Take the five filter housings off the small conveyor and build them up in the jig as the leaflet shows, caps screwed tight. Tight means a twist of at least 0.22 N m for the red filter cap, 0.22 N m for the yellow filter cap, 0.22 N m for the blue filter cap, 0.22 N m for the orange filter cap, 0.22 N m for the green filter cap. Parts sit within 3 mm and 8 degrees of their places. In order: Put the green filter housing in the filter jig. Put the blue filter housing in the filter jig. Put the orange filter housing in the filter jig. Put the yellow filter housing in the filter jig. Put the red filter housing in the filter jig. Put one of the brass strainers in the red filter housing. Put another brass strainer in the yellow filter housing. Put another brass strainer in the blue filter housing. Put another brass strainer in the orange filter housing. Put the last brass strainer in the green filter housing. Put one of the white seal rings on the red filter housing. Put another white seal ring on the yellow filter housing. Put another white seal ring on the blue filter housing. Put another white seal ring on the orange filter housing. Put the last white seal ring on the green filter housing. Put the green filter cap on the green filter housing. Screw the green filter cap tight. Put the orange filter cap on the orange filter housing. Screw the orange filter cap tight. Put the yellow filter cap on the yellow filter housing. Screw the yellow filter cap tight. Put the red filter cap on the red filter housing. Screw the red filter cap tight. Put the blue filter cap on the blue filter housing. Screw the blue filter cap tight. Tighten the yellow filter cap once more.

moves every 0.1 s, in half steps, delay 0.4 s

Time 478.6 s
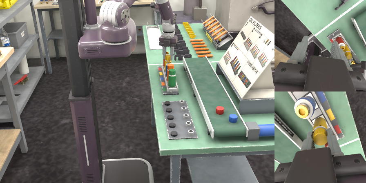C529 R534678678500600500405500530033e510568640 L527645731500600500568500427057e501527707

R498498498500452500500
R498498498500408500500
R498496498502388502500
R498496498502384502500
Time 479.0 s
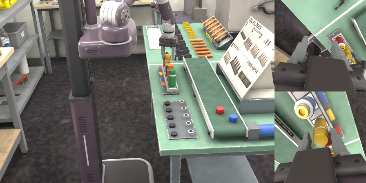C529 R534679678500600500405500530049e510568640 L527645731500600500568500427057e501527707

R498498498500382500500
R496498497500382500500
R496498497502384502500
R498498498502384502500
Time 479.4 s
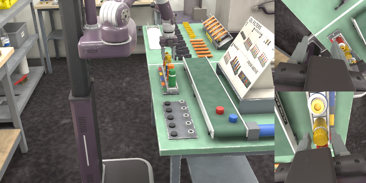C529 R535678678500600500406500466049e510568640 L527645731500600500568500427057e501527707

R500498498500384500500
R498498498500384500500
R498498498500382500500
R498498498502382502500
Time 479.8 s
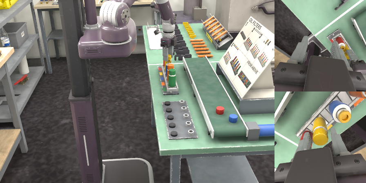C529 R534678678500600500464500407049e510568640 L527645731500600500568500427057e501527707

R498498498502384502500
R498498498500384500500
R498498498500384500500
R498498500500384500500
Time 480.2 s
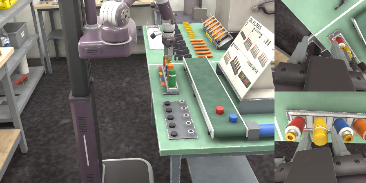C529 R534678678500600500557500418049e510568640 L527645731500600500568500427057e501527707

R498498498502384500500
R496498497502382500500
R498498498500382500500
R498498498500384500500
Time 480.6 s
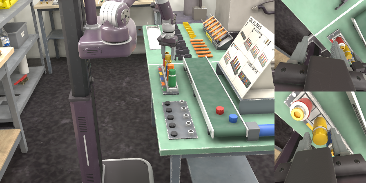C529 R535678678500600500597500478049e510568640 L527645731500600500568500427057e501527707

R498498498500384502500
R498498498500392500460
R498498498502430500460
R498498498502474500467
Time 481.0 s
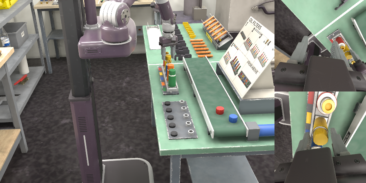C529 R534678678500600500574500568049e510568640 L527645731500600500568500427057e501527707

R498498498500496500500
R498498498500508500500
R498498498500548500500
R498498498500592500500
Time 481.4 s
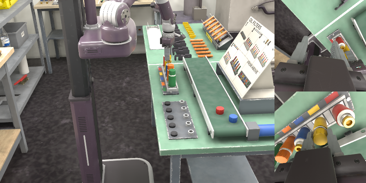C529 R534678678500600500530500595033e510568640 L527645731500600500568500427057e501527707

R498500498498612500500
R498500498498616500500
R498500498498616498500
R499500496498618498500
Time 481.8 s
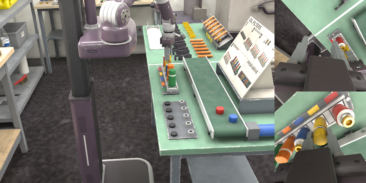C529 R534678678500600500560500580033e510568640 L527645731500600500568500427057e501527707

R499500496500618498500
R498500498500616498500
R498500498498616500500
R498500498498616500500
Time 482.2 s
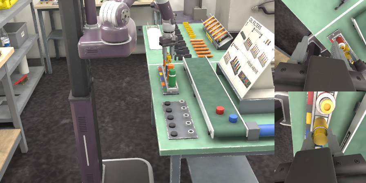C529 R534678679500600500598500518033e510568640 L527645731500600500568500427057e501527707

R499500496498618498500
R499500496498618498500
R499500496498616498500
R499500496498616498500
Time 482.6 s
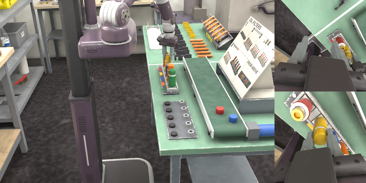C529 R534679679500600500578500438033e510568640 L527645731500600500568500427057e501527707

R499500496498616500500
R499500496498616500500
R499500496498618500500
R499500496498618500500
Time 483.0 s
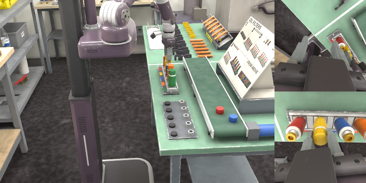C529 R534679679500600500504500400033e510568640 L527645731500600500568500427057e501527707

R499500496498616500500
R498500498498616500500
R498500498498616500500
R499500496498610500500
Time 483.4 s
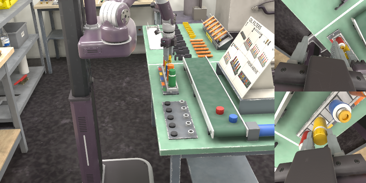C529 R534679679500600501427500432033e510568640 L527645731500600500568500427057e501527707

R498500498498572500500
R498500500500530500500
hold
hold
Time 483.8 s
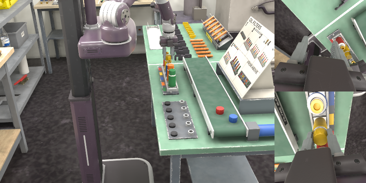C529 R534679678500600500400500508034e510568640 L527645731500600500568500427057e501527707

R498500500500500500516
hold
hold
R498498498
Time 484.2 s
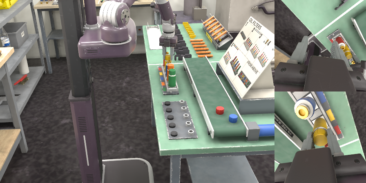C529 R534679678500600500405500530033e510568640 L527645731500600500568500427057e502527707

R499494496 L494498499500498500500
R498472498 L476498513500490500500
R499450496 L456498530500482500500
R504436482500492500500 L433498549500472500500
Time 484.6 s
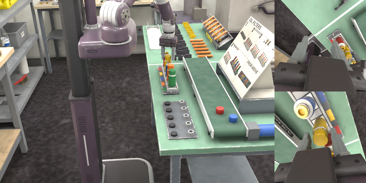C529 R534679679500600500405500530049e510569641 L527645731500600500568500427057e501527707

R512438459500480500500 L419498560500466500500
R524458427500466500500 L424498554500470500500
R536482396500454500500 L440498540502476502500
R545498377500446502500 L467498520502486502500
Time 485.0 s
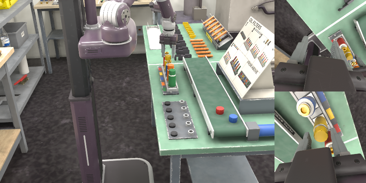C529 R535672678500600500404500529049e509561638 L521645736500600500574500433057e497527711

R548504371500444502500 L489498505
R546506371500446500500
R544506373498448500500
R544508373498450500500
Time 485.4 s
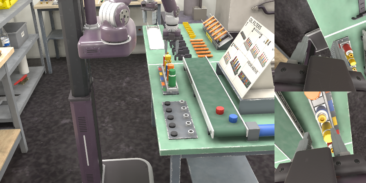C529 R540665661500600501400500503049e514552627 L507645747500600499586499450057e490527717

R544510373498450500500
R546512371500450500500
R546512371500450498500 L498496498
R546514371498452498500
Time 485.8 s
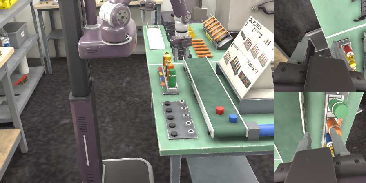C529 R551667635499600501407500464049e523549612 L507645747500600500587500450057e490527717

R546516371498452500500
R546516371498450500500
R545514373498450498500
R545514373498448498500
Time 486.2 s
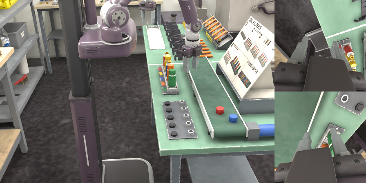C529 R560669608500600501425501434049e530551596 L507645747500600500587500450057e490527717

R546516371498446500500
R546516371498446500500
R543514377500446498500
R537512394500452498500
